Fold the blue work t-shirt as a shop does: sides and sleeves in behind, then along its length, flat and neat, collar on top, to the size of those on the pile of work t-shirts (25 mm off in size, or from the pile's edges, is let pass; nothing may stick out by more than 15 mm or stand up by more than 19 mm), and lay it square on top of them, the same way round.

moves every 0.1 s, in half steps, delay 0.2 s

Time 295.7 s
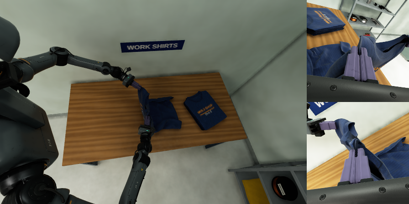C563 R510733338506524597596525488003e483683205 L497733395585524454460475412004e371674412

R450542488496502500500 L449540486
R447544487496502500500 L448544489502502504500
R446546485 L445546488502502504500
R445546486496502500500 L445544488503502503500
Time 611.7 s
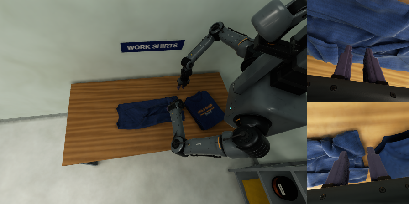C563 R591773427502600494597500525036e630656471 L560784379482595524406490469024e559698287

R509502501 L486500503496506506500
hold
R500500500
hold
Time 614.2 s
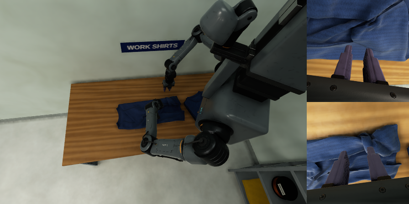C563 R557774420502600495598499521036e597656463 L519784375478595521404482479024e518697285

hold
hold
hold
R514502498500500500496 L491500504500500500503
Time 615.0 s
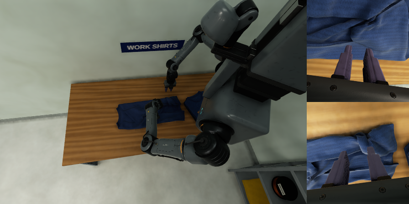C563 R562775420502600495598499521029e601656464 L518784376477595521404481479027e518697286

R545518494502498499495 L471508510498498505496
R545520494503498501500 L470512510498498505500
R545522493503498501497 L468514511500498504500
R543526493 L470516510500498504500
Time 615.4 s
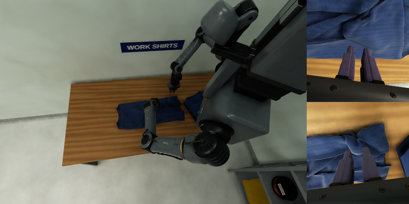C563 R572778418502600497597499523020e606658464 L511786378474594520405478478016e517695290

R538530493501500502496 L471518510498498505495
R535532496503498501500 L471520510498498505500
R531534496503498501497e498514494 L471522510498498505500
R522534495503498501500e495516493 L473522509499498507500
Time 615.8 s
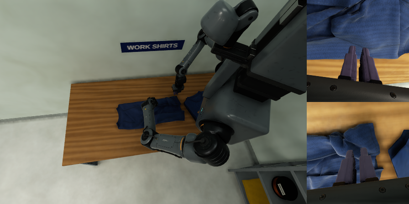C563 R581784417501600498597500523013e610661464 L505790380470594518406474477011e518694295

R518534497e496520491 L475522508500500506497
R514536497 L479524506500500504500
R507538497501500502500 L479524506499498503500
R506540500 L483526507
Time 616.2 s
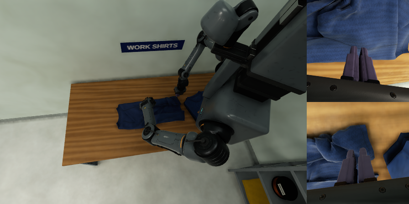C563 R586792416501600500597499525010e609665462 L499795382466592517408470476006e520694301

R506540498500500500503 L487528505
R504540498500500500503 L488530503
R502538499500500500497e507530484 L488528503500500500503
R502534499 L491526504500500500503
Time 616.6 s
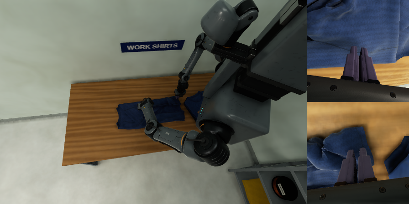C563 R587801416500600500597500525010e607671459 L495801383465592516408470476006e525694307

R502528499 L494522502500500500503
R498516501 L496512502501500502497
hold
hold
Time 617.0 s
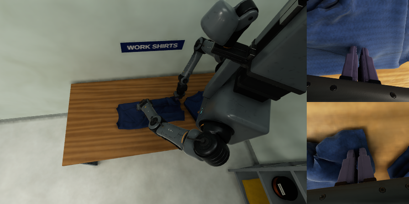C563 R588808416500600500597500525004e607676456 L493806384465592516408469476002e529694313

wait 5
R502500499
hold
hold
hold
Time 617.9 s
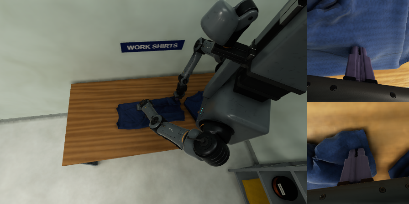C563 R588808416500600500597500525004e607676456 L493806384465592516408469476001e529694313

hold
R500502500
L500502500
R500504500
L501502502
R500504500 L498504501
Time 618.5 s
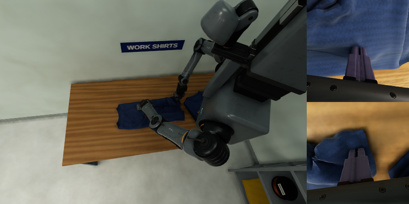C563 R588809416500600500597500525004e607676456 L493807384465592516408469476001e530694313

R501504502 L498504501
R500504500 L498504501
R500504500
R500504500
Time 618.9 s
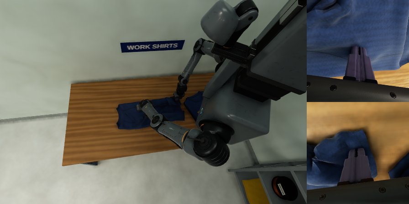C563 R588809416500600500597500525003e607676455 L493808384465592516408469476001e531693315

hold
L497502499
R500502500
hold
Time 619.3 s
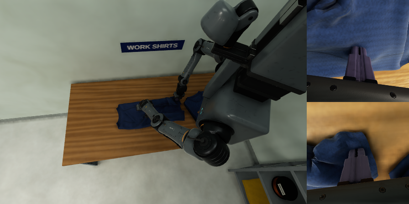C563 R588810416500600500597500525003e607677455 L493808384465592516408469476001e532693315

hold
L500500500
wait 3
R500502500 L500502500
R502504499
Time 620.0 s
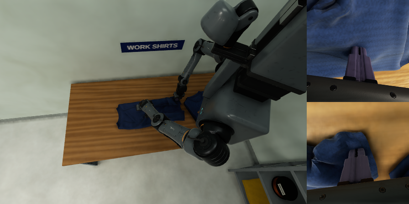C563 R588810416500600500597500525003e607677455 L493808384465592516408469476001e532693316

R502504499 L500502500
R500504500 L498502501
R498504501 L499504503
R500504500 L499504503
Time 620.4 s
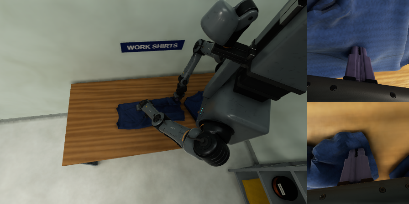C563 R588811416500600500597500525004e607677455 L492808384465592516408469476001e533693317

R500504500 L500504500
R500504500 L497504499
R500504500
hold
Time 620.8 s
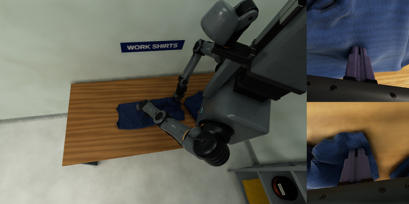C563 R588811416500600500597500525004e607678455 L492809384465592516408469476001e536692320

L499502498
hold
L500502500
hold
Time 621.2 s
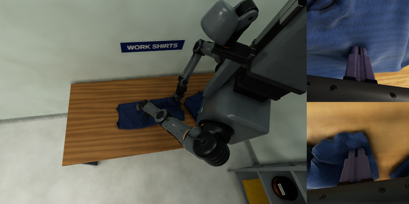C563 R588811416500600500597500525004e607678455 L492810385465592516408469476001e538692322

L500502500
hold
R500500500 L500500500
hold
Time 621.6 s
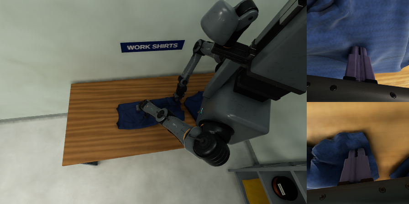C563 R588811416500600500597500525004e607678455 L492810385465592517408469476001e539691323

hold
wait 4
R500504500 L500502500
L500504500
R500500500 L500500500
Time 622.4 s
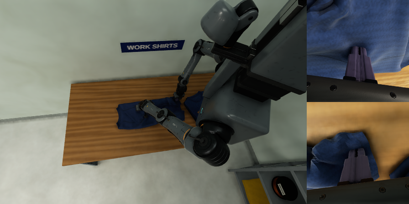C563 R588811416500600500597500525004e607678455 L491810384465592516408469476001e538691323

hold
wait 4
R500502500 L497502499
R500504500 L495502498
R500500500 L500500500
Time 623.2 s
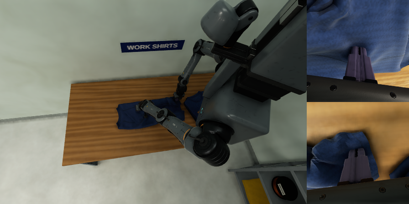C563 R588811416500600500597500525004e607677455 L491810384465592516408469476001e538691323

hold
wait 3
L498492505
L504486498
L508486493
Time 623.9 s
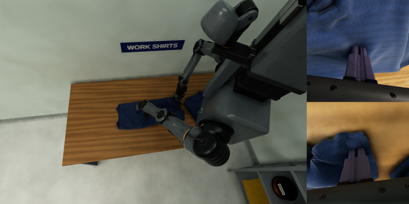C563 R588811416500600500597500525004e607677455 L491809385465592516408469476001e538691323

L509486485
L512482497
L504484500
L501492497
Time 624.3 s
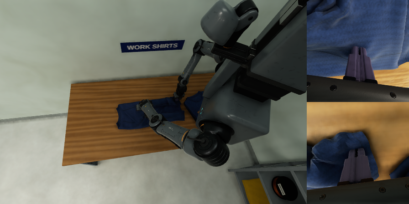C563 R588811416500600500597500525004e607677455 L493805384464592517408469476001e527692312

hold
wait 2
R500500500
Re502502504 Le494510490
R500500500e506506508 L500498500e486518482
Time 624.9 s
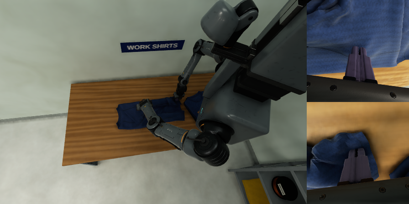C563 R588811416500600500597500525004e607677455 L493804383465592516408469476001e526692311

Re509508511 Le478522479
R500498500e510510513 Le476524478
Re511512515 Le474528478
R500500500e511514515 Le476530478
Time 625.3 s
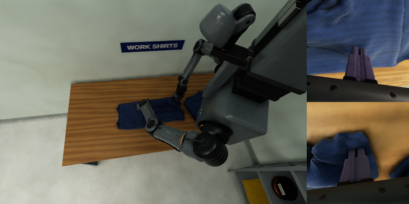C563 R588811416500600500597500525004e608679457 L493804383465592516408469476001e522697306

Re512514514 Le478532479
Re512514514 Le480532482
Re512514513 Le483530485
Re511514511 L500500500e487528488
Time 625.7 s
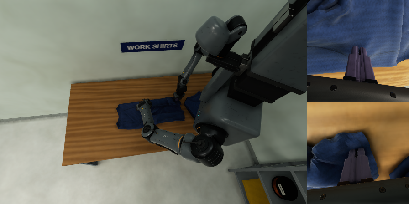C563 R588811416500600500597500525003e611682460 L493804383465592516408469476001e517704301

R500502500e507512508 L500502500e490522491
Re507510506 Le493518494
R500502500 L500502500
hold
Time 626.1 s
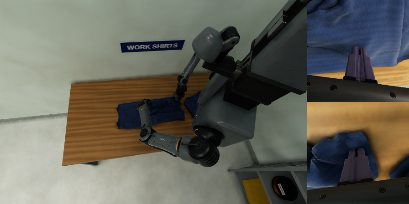C563 R588811416500600500597500525004e613685462 L493804383464592517408469476001e514709299

hold
hold
hold
L500504500
L498508501
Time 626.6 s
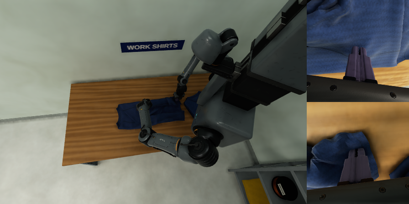C563 R588811416500600500597500525004e613685462 L493804383465592516408469476001e514709299

R500502500 L498510501
L498512501
R500504500 L497514499
L496514502
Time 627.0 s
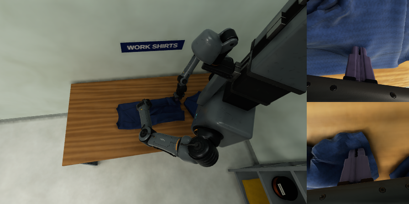C563 R588811416500600500597500525004e613685462 L493806384465592516408469476001e515709300

L496512502
L498512501
R500504500 L497510499
L497508499
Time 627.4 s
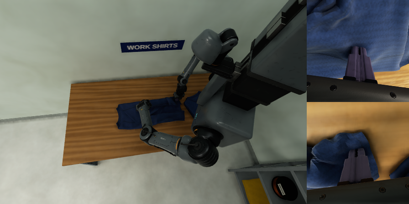C563 R588811416500600500597500525004e613685462 L492809384465592516408469476001e516710302

hold
L499504498
hold
hold
hold
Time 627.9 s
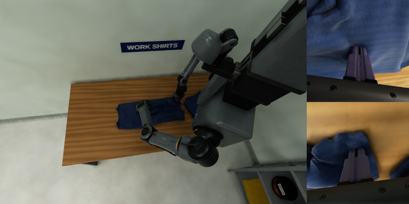C563 R588811416500600500597500525004e613685462 L492810384465592517408469476001e517710302

L495504498
L490504497
L487502495
L484502493
L482504492
L480504493
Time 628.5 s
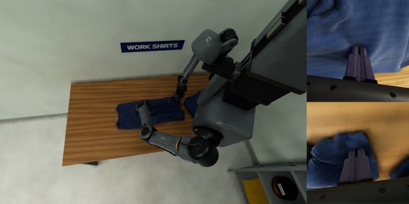C563 R588811416500600500597500525004e613685462 L490810384465592517408469476001e516709302

L479504491
L479504491
L479504491
L479502491
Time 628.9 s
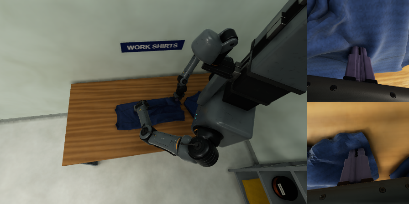C563 R588811416500600500597500525004e613685462 L486810383465592517408469476001e515709302

L481502491
L482504492
L484504493
L487502495
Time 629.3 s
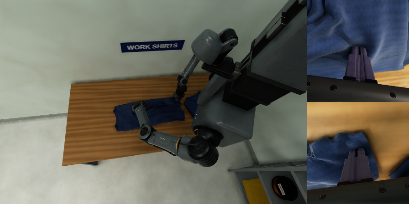C563 R588811416500600500597500525004e613685462 L483810382465592517408469476001e515708302

hold
L496504495
hold
hold
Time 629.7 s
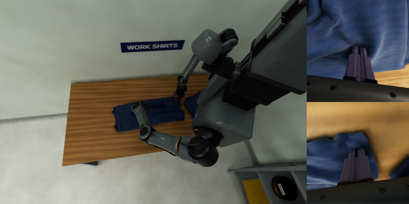C563 R588811416500600500597500525004e613685462 L481810381465592517408469476001e514708302

hold
R497504499 L491504495
R493504499 L487504495
R488502496 L484502493
R485502495 L482504492
R485504495 L479504491
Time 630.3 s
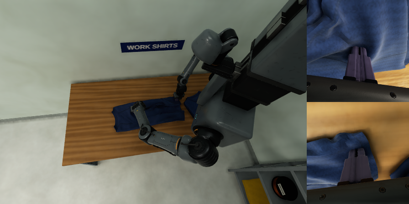C563 R587811416500600500597500525003e612685462 L480810381465592517408469476001e514707302

R483504496 L479502491
R482502494 L478504489
R482502494 L477504490
R482504494 L477502492
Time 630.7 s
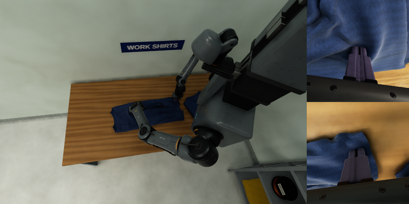C563 R584811415500600500597500525003e610686461 L476810380465592517408469476001e513707302

R483504496 L479502491
R485502495 L479504491
R487504495 L479504491
R488504496 L482502492
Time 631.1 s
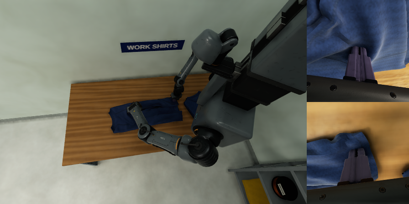C563 R580811414500600500597500525003e608687461 L472810379465592517408469476001e513706303

R490502497 L484502493
R494504496
hold
L497504497
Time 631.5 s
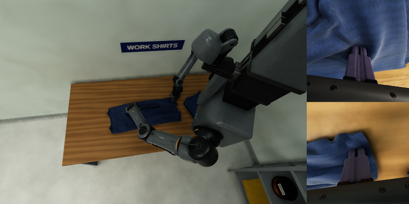C563 R578811413500600500597500525003e606688460 L469810378465592517408469476001e513705303

hold
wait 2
R499490498
R497476497500500500504
R497466497
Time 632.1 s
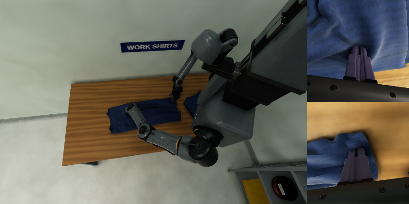C563 R578811413500600500597500525003e607687460 L469810378465592517408469476001e513705304

R497460497498500501506
R497456497
R495454493500500500509
R493452488
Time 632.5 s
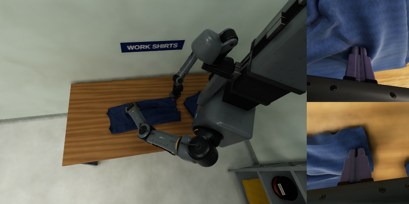C563 R577803413500600499597500525009e609683463 L469810378465592517408469476001e513705304

R493450483500500500508e490482506
R492452480
R492456475499500498509
R493458473
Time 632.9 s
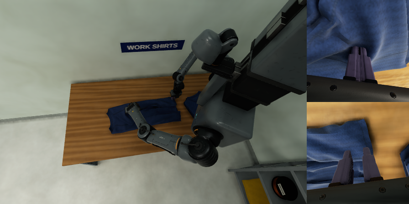C563 R576792410499600500597501525023e608679464 L469810378465592517408469476001e512706303

R492462475500500500507
R493468477
R494476479
R497488486
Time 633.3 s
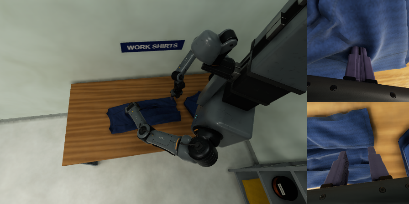C563 R574783405499600500597501525039e604678464 L469810378465592517408469476001e512706303

hold
R500500500
hold
hold
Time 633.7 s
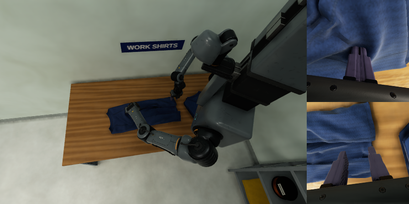C563 R574781402500600500597500525039e602678464 L469810378465592517408469476001e512706303

hold
hold
R499500498
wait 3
R492500506500500500504 L500488496500500500505
R484498509 L501474493500500500507e481488480
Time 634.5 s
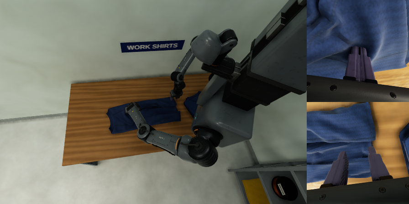C563 R574780402500600500597500525039e602678464 L469810378465592517408469476001e512706303

R477496512 L501464493498500501500e478486479
R476494514 L507462495497500499508
R475494517 L512462493498500494500
R471494518 L515462489496500491505
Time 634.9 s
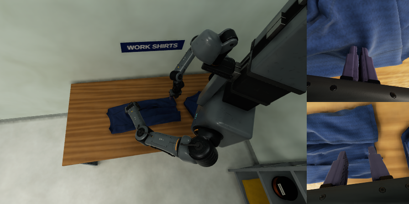C563 R570780404500600500597501525043e601677464 L469804377465592516408469476010e508704298

R467494520 L518460486495498489500
R467494520502498499504 L523460486495498489506
R467494520 L527462482495498489500
R465494521 L529462482495498489507
